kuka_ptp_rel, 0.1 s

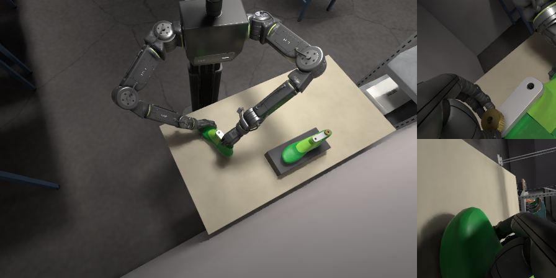R joints 75 45 -130 111 -9 5 14, 357 -68 29, 44 37 -82, -56 83 7, 81, tips 11 -12 102, 16 90 104, 3 88 105, -11 84 102, -23 82 89. L joints 107 23 -134 104 94 -15 6, 480 9 160, 0 1 -100, -35 94 1, 21, tips 11 -23 104, 20 -58 105, 5 -57 104, -8 -35 47, -18 -35 43. Torso joints 844. Base. Camera 810 -182 1099, -35 10 -93, 18 98 3

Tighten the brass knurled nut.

R: PTP_REL {A1 -0.13, A2 0.05, A3 0.08, A4 -0.08, A5 -0.04, A6 0.08, A7 -0.06}
R: GRIP(73.4)
L: PTP_REL {A1 -3.51, A2 1.37, A3 4.61, A4 -1.73, A5 2.92, A6 -4.52, A7 -8.27}
L: GRIP(6.6)
